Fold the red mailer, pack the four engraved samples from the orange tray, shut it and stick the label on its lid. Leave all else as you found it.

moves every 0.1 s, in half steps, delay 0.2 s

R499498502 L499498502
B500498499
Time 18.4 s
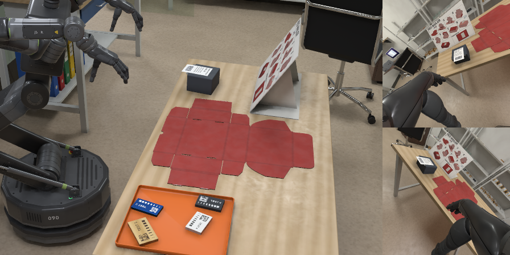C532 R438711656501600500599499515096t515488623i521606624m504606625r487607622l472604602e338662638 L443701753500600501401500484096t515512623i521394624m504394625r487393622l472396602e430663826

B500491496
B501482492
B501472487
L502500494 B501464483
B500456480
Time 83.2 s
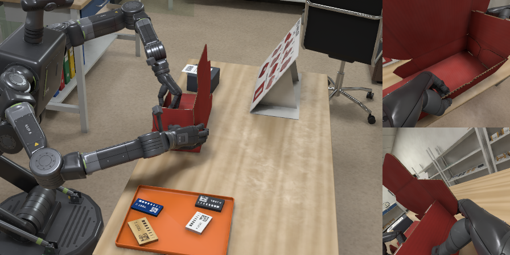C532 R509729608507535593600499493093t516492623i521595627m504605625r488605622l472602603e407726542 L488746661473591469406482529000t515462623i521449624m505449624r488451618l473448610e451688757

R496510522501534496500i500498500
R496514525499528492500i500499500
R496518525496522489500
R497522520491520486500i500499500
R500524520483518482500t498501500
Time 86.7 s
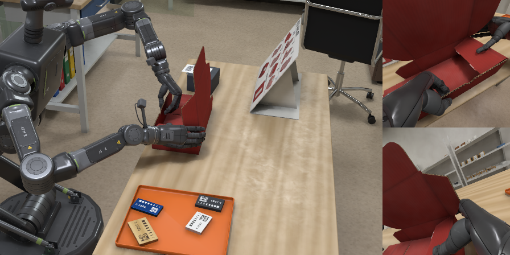C532 R510734612545539581589484458095t514493623i521602626m504605625r488605621l472602603e402732541 L488746661473591469406482529000t515461623i521449624m505449624r488450618l473448610e451688757

Rt497500500i500504499
hold
Ri500503499
Rt498500499
hold
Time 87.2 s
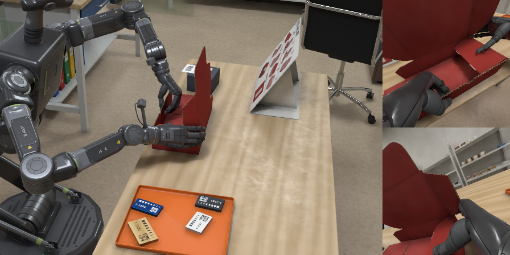C532 R510734612545539581589484458096t514494623i521606624m504605625r488605621l472602603e402732541 L488746661473591469406482529000t515461623i521449624m505449624r488450618l473448610e451688757

Rt498500500
R500504500i500499500
hold
Ri500499500
Ri500499500
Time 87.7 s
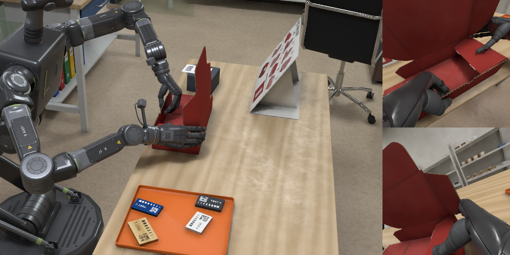C532 R510734612544539581589484458096t516494623i521606624m504605625r488605621l472602603e402732541 L488746661473591469406482529000t515461623i521449624m505449624r488450618l473448610e451688757

hold
Ri500499500
R497504498496508502500i500497501
R490504493490524507500i500495502 L496508502500500500500
R484502485485542514500i500493502 L496508502500500497500
R480498483482550517500 L496510502
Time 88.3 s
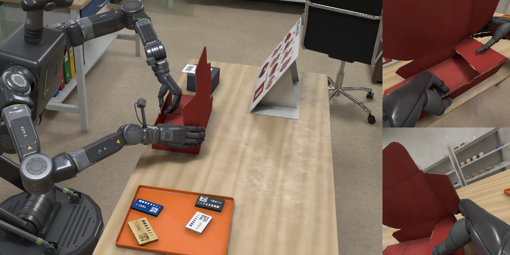C532 R509734612548542577587485453095t516494624i521603625m504605625r488605621l472602603e401734542 L488746661473591468406482529000t515461623i521449624m505449624r488450618l473448610e451688758

R482496484481552518500i500496501 L496510502500500497500
R487496488482548521500i500496501e552504534 L496510502500500497500
R492496491482548524500e565494541 L496510502501500496500
R494498491484548528500t496502500 L496510502
R493500492490548527500t496502500i500504499 L496510502500500497500
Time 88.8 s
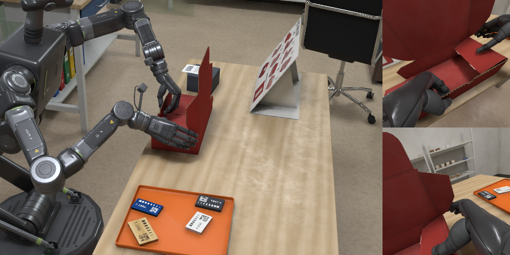C532 R506734607565560546564490423093t516492623i521596627m504605625r488605621l472602603e410737549 L488746661477592468405486529000t515461623i521449624m505449624r488450618l473448610e451689758

R489508494500546530500t497502500i500508498
R485512496512544531500i500509498
R484516498519542532500 L497510500502500501500
R484516498523542530500e540498547
R486516499525540531500t499500500e538458516
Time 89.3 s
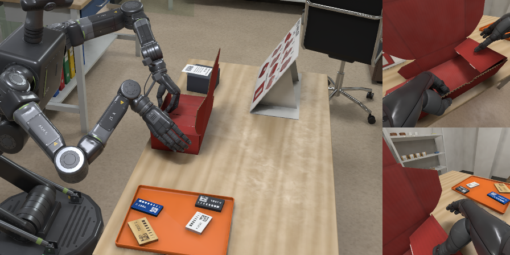C532 R503736605560576525528508404096t514493623i521605625m504605625r488605621l472602603e424737562 L488746661478592467405488529000t515461623i521449624m505449624r488450618l473448610e451689759

R487512498523540530500e534408485
R485512494523540530500e527388473
R486510492521536526500t500501500e518414483
R491508496512522517500e509456494
hold
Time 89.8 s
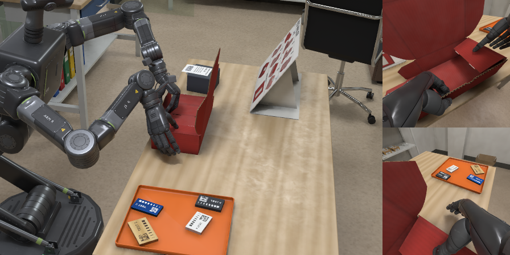C532 R499740604550584523493530405096t514491623i521605625m504605625r488605621l472602603e431720561 L488746661478592467405488529000t515461623i521449624m505448624r488450618l473448610e451689759

Rt501502501
Rt502502501
hold
Rt501508503i500496501m500497500r500497500l500497501
R501500506502502501500t501506502i500490501m500492500r500491500l500493504
R503500510504502501500t501505501i500487500m500488500r500488500l500490505
R505500514506504502500t501502501i500489500m500488500r500488500l500489504
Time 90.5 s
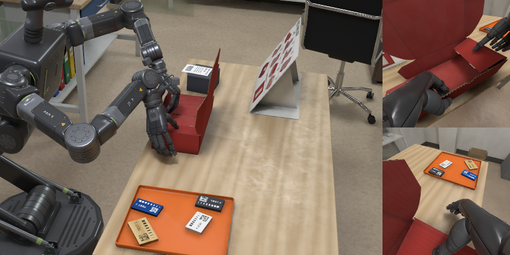C532 R499740604549584522491531405096t514491624i521602625m504604625r488604622l472600605e431717561 L488746661478592467405488529000t515461623i521449624m505448624r488450618l473448610e451688759

R506500515508504503500t501500500i500490500m500488500r500488500l500490502
R505498516508504503500i500488500m500488500r500488500l500488501
R504498515507504500500t500499500i500489500m500488500r500488500e508496509
R502498514507504500500t500499500i500489500m500488500r500488500e507494508 Lt505467482i498515493m500505498
R502498514506504502500i500488500m500488500r500488500l500494499e507496508
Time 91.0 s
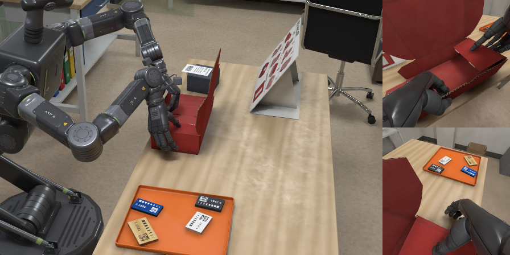C532 R500739607548584526487536408075t516494624i521582626m504585625r488584622l473581611e433718564 L488746661478592467405488529000t515461623i521449624m505448624r488450618l473448610e451688759

R502496517508504503500t499502501i500499500m500499500r500495500l500497499e509498512
R502496517t500514502i500496499m500499499r500496500l500495500e509496512 Li494516492
R506500512492502504500t500531501i500490497m500496498r500498500l500497500e514478515 Li494517491
R508508509480500507500t502544497i500481495m500490497e519458522
R510512507470498510500t502538495r500495499e524448528 L498510499i496516491
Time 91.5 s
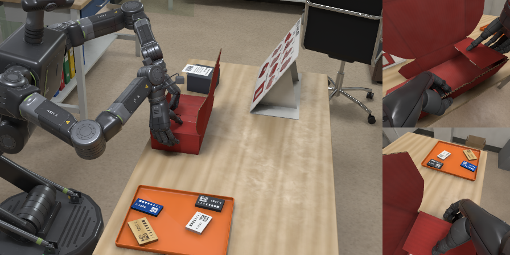C532 R501739611548583529483541410060t515498626i521573625m504575625r488573622l472574609e435716567 L488746662478592467405488529000t517462623i525449624m505449624r488450618l473448610e451689759

R511514508468498509500t501522495i500486496m500493498r500493498l500498500e525448534 Li499515493m500506497
R511522508470498513500t501523491i499475494m500481498r500493498l500493500e526458539
R513532510472496517500t500516494i499479497m500483499l500487500e524470545 Lt503467482i496517491
R513548510478496523500t500508497i499485498m500488500r500497500l500484500e523488550 Li492518490m500504498
R513558510483494527500t499502499i499491498m501495500r500502501e522504554
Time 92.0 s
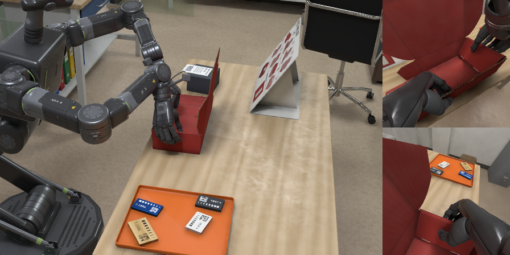C532 R504742611540591507481516403015t516530623i522558623m504561623r488565620l472568609e441704574 L488746662479592468405488529000t519462623i528450624m505450624r488452618l473448610e451689759

R510558507490496520500t499498500i499494498m501497499l501498499e514516535 Li496518491
R507542508497498510500t498499501i499496499m500498500r500502501l501496499 Li498517492m500505497
Rt499499501i499497500r500501501
Rt499499500i500497499m500499500r500501501l499498500
Rt499499500i500498499 Li496518491m500505498
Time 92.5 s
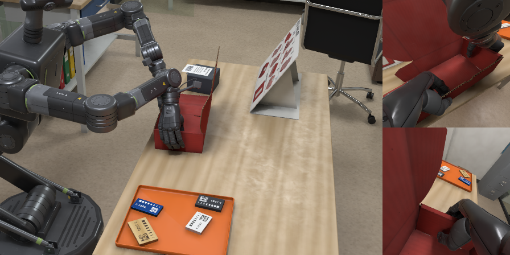C532 R505748611528596498482503402023t516520624i521557625m504559625r488566621l473560610e444704581 L488746662479592467405488529000t516461623i523448624m505449624r488451618l473448610e451689759

R501510506t500510499i500494498m500497499r500499500l499497499
R503508502502498501500t501524494i499487495m500493497r500497499e500496503
R507508500503496500500t503538487i499480491m500490495r500495499e500490500
R510508497501496498500t504538487i499480491m501489495r500495499e500488500
R510508497501496498500t504538486i497476490m501486495l500496499e500492500
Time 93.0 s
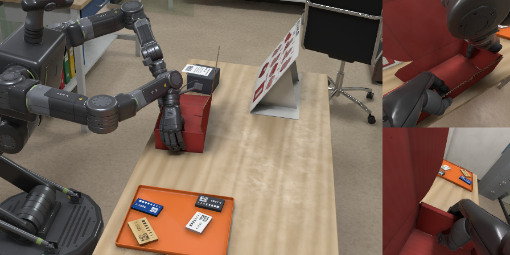C532 R506749611527596498483503402022t516520624i521557625m504559625r488565621l473559610e444702581 L488746662479592467405488529000t516461623i522448624m504449624r488452618l473448610e451689759

R510506497503496500500r500497499
R508504499503496500500r500497500l500497499
R508504499502494501500t503526489i497475489m501485495
hold
R506506499t505528488r500498500
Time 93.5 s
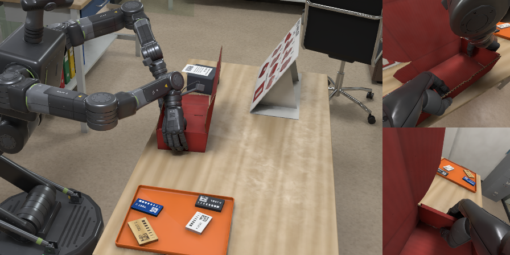C532 R508750610528596500486504401003t515533621i520551624m504553624r488559620l473556609e443701580 L488746662479592467405488529000t516461623i522448624m504449624r489452618l473448610e451689759

hold
Rt505531486r500497499 Lt502467482r500500501
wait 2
R499508502499500494500t505524490i498482491m500491495l500501501 Li498519490r500502499
R499510502497500490500t505518494i499486493m499492496r500501501
R499512502497500488500t504514496i499488495m499493497
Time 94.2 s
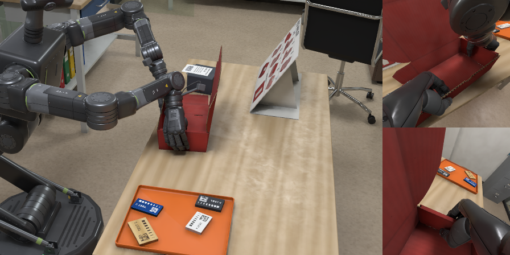C532 R509750610527596500487504401003t515531623i521549625m505550625r488555620l473555608e443701580 L488746661479592467405489529000t516461623i522448625m504449624r488452619l473448610e451689759

R499514502497500488500t504512497i499489496m499494498
R496514502497500488500t504510497i500491496m501495498 Lt502467482i499518491
R499514502496500489500t503509498m501496498
R499516502496500489500t503509498i499494497
R499516502496498489500t503508498i499495498m500498499
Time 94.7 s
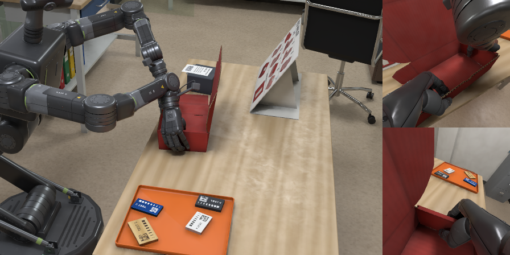C532 R509750610538592497487502401004t516529623i521547625m504549625r488557621l473556609e443702578 L488746661479592467405489529000t516461623i521448624m504449624r488452618l473448610e451689759

Rt503508498r500501500 Li497519490
R500516503498500496500i499496498
Rt500508498
hold
Rt500507499
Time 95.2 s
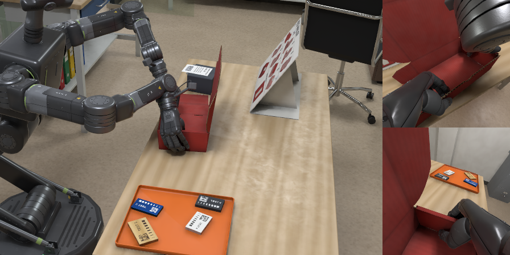C532 R509750610541591495488500401005t516527623i521547624m504549624r488557621l473556609e443702578 L488746661479592467405488528000t516461623i522448624m504449624r488452618l473448610e451689759

Rr500501501 L500498500500500500500
hold
hold
hold
Rr500499500 L500498500500500500500
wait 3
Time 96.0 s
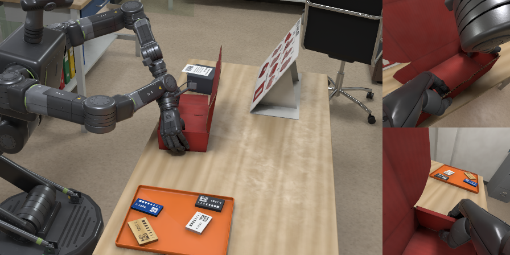C532 R509750609541591495487500401005t515527624i521546624m504549624r488558622l473556609e443702578 L488746661480592467405489528000t516461623i522448624m504449624r488452618l473448610e450689759

R498510503t501505499i500497499m500499500r500499500 Lt500476489i498514493m500504498r500501500
R498500506500498497500t500502500i500499500r500499500 L499494502t500493497i499504498m500501499
R500474510500494503500t500499500i500501500m500501500r500501500l500501500 L495466506502502504500t500501500i500499500m500499500r500499500l500499500
R501442516501488508500t500498500i500501500r500503500l500502500e502464507 L492434514t500501500i500499500m500498500r500498500l500498500
R495408514500488507500t500498500i500501501m500502500r500504500l500503500e498428506 L498412523499498502500t500501500i500498500m500498500r500497500l500497500
R486398509499488502500t500498500i500502501m500503500r500504500l500503500e488404499 L508412533497492500500t500501500i500498500m500497500r500497500l500497500
R476418512500474500500t500495500i499507501m500509500r500506500l500507500e478406483 L535434556493482500500t500506500i500493500m500492501r500491501l499492500
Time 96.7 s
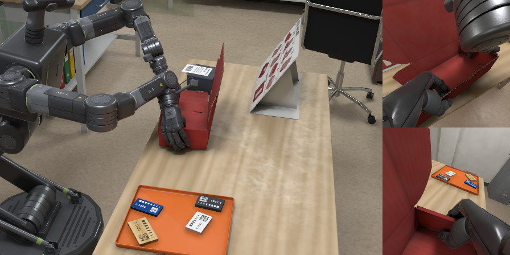C532 R509740612537593498494500400010t515524624i521549625m504550624r488560621l473557609e443695579 L488736664478592467405488528002t516464623i522446625m504447624r488450619l473446610e448684762

R472450517502456501500t500491500i499517500m500512499r500510500l499513500e471432466 L560458577490470500500t499507501i500491501m500490501r500489502l500492500
R470478520500446503500t500494501i500518501m500513501r500508500e469464455 L571478593487464500500r499489502
R474488521502442501500t500498500i501516499m500512501l500508500 L570482597486462499500r499493502l500493500
R474492521502442501500t500503500i501508499r500501500 L567482597486462499500t498499500i499499500m500498500
R473494523502440501500 L563480587486464499500r500498501
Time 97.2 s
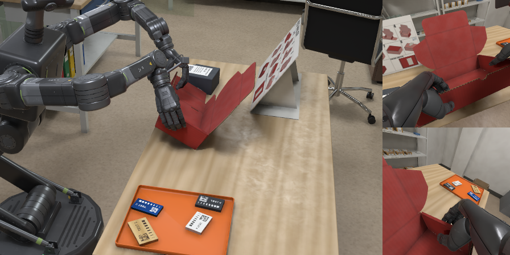C532 R503729616535593508524500403032t515517624i520565626m504563625r488570621l472570609e436680570 L500725680486589456401489508021t516472625i522436625m504437625r488438620l473438610e440684772

R472496524502440501500t499503500 L544484558491476498500t498494499
R473498527503438500500t499504500i501497499 Lt500493499
R473502530503438500500t500508499i501491499m500498500r500495500l500495500 L502500501500498500500
R472502534503436500500t501519495i502481497m500495498
R475504541502436501500t503530489i502471495m500491497 Lt501500500
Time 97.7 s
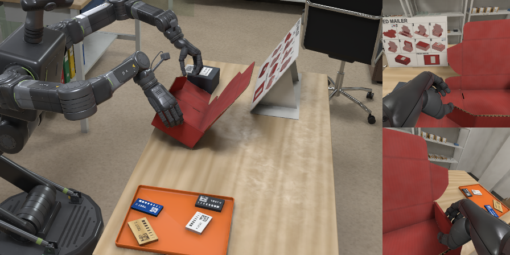C532 R497727620526593524566501425037t515523624i519582626m504569625r488570621l473572609e427682557 L511722693497585448401489489020t513471624i521436625m504436625r487436622l472433610e437686776

R477502545503434502500t503533486i503467493m500491497r500503500l500503500 Lt501501500
R478502546503434502500t501527488 Lt501502500
R476500542505432504500t497520491i506469493r500504500
R475506536503432502500t491507498i506476495m500502501e481516478
R478516533504438501500t492492505i503492499m500505502 Le498490499
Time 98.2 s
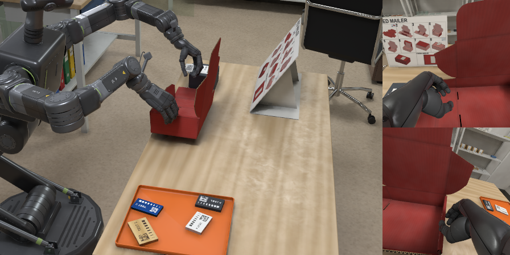C532 R490727627511594534594501466002t530549617i515574625m504558622r488569622l472571609e421686550 L511722694496585448401489489019t515470624i521436625m504436625r487436622l472433610e437686777

R487546530504456501500t493485507i502500501m500507502
R496574529502474501500t493483507i501503501m500506502
R501584526t493478507i501510503m500504502r500497500l500498500
R502570521t497482504i502516504m500505501r500501500l500501500
R498550516500498503500i502521505r500501500l500501500
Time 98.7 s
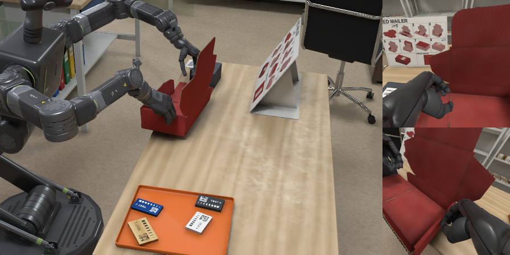C532 R486737632497593536600502502006t517539621i520555622m504565624r488570622l472571609e420692548 L511722693497585448401489489020t515471624i521436625m504436625r487436622l472433610e437685776

Ri503520503
Ri503518502
Ri504517501
Ri504515501
hold
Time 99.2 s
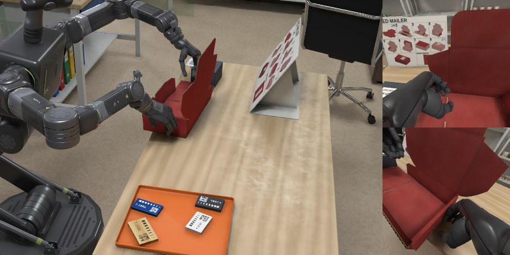C532 R487744633497593537600502502029t515524624i520569625m504569625r488570622l472572609e421695548 L511722693496585448401489489020t515471624i521436625m504436625r487436622l472433610e437685776

hold
Ri504510502 L499500504
hold
Ri505509502
hold
Ri505508501
hold
R487504555502506501500t500504500i501497500m500496500r500495500l500495500e533522529
R465504631500524500500i500495500e581544582
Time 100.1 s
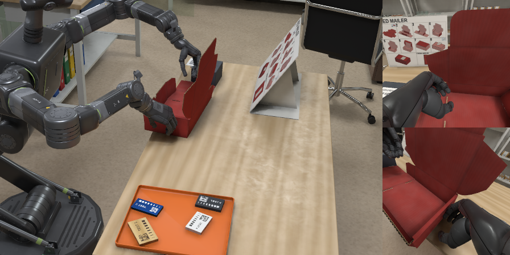C532 R487744633497593536600502502031t515524624i521571626m504569625r488570622l472572609e421695548 L511722693496585448401489489020t515471624i521436625m504436625r487436622l472433610e436685776

R445506698502536501500t500504500i500496500m500496500r500495500l500495500
R449504689502534501500t500504500i501499501m500496500r500495500l500494500
R470502615500520500500i501499501m500496500r500495500l500494500
R489502539500508500500t500503500m500496500r500495500l500494500
R498502503t500504500i501498501m500496500r500495500l500494500
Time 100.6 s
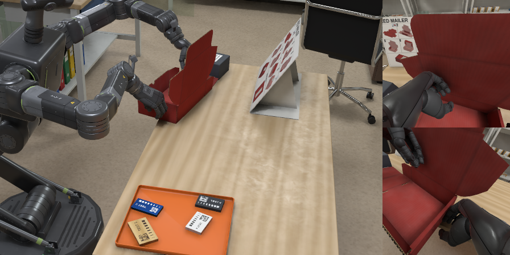C532 R478744666505593536598502480016t515530624i520559624m504563625r488562622l472563609e441701573 L511723695497585447401489489020t515471624i521436625m504436625r487436622l472433610e436685777

Ri501498501m500496500r500495500l500494500 Lm500500501
Rt499504500i501497500m500496500r500495500l500494500
Rt499504500i500496500m500496500r500495500l501495500
Rt500504500i500496500m500496500r500495500
Rt500504500i500496500m500496500r500496500 Lm500499500
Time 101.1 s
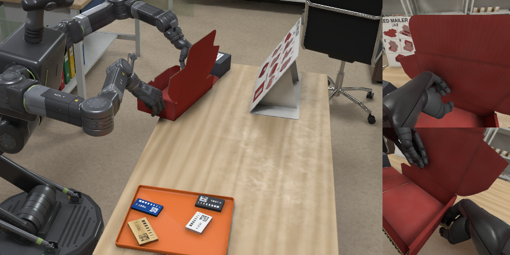C532 R478745666506593536598502479006t515535624i521555625m504557625r488555622l472555610e441702574 L511722694497585448401489489020t515471624i521436625m504436626r487436622l472433610e436685777

Rt500504500i500496500m500495500
Rt500504500m500495500
Rt500504500m500497500
Rt501505498i500497499
Rt502518493i499490496m500496498
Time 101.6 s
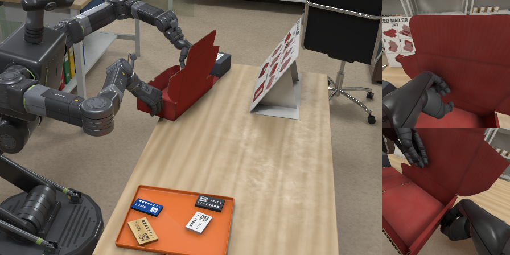C532 R478745666505593536598502479000t515540625i521551626m504551625r488551622l473553609e441702574 L511722694497585448401489489020t515471624i521436625m504436626r487435622l472433610e436685777

Rt504531485i498483492m501492496 Lm500499499
Rt506537479i498478489m501490495
Rt506535479m501491495
Rt506532480i496479489
hold
hold
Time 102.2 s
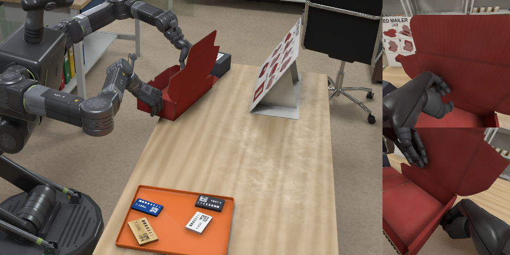C532 R478745666505593536598503479000t513548622i522550625m504549625r488551622l473553609e441702574 L511722694497585448401489489020t515471624i521436625m504435625r487435622l472433610e436685777

Rt506525486i498482491m501492496 Lm499500501
Ri497483492
Rt505524487i498483492m501493496
Rt505523488i498483492
Rt505523488 Lm501500500
Rt506525487i498483492
Rt506526486i497483492m501492496
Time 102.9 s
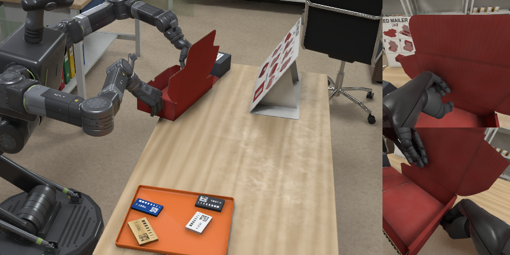C532 R478745666505593536598503479000t513548622i522550625m504549625r488551622l473553609e441702574 L511722694497585448401489489020t515471624i521436625m503435626r487436622l472433610e436685777

hold
Rt506524487i498483492m501492496
Rt505521489i498484493m501493496
Ri498485493
Rt505520490i497487494m502494497
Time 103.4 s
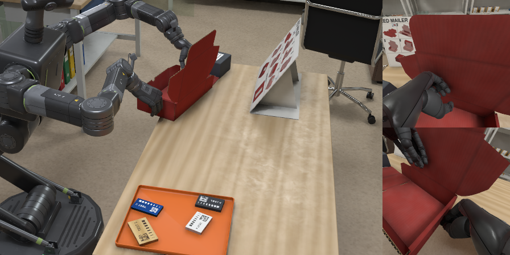C532 R478745666505593536598503479000t513548622i523549625m503549625r488551622l473553609e441702574 L511722694497585448401489489020t515471624i521436625m504436625r487436622l472433610e436685777

Rt505520490
Rt506523488i498486493m502492496
Rt506524486i498485492m501491495
hold
Rt507524486i499484492
Rt507527483i498483491m502489494
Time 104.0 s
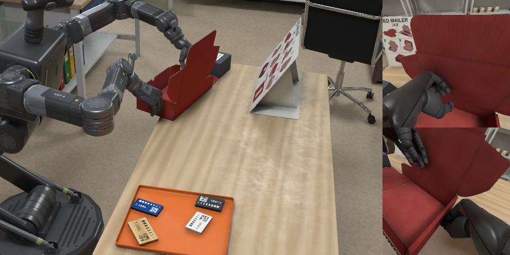C532 R478745666505593536598503479000t512550621i521548624m503551625r488551622l473553609e441702574 L511722694496585448401489489020t515471624i521436625m504436625r487436622l472433610e436685777

Rt507527483
Rt507528483i498482491
Rt507529482m500488494
R491496498t506525484i497485492m499490494r500502500l499501500
R474492491t504506495i500500498m499502498r499509501l498510501
R458480489500502500500t502479503i500518501m499512500r500518501l499517501
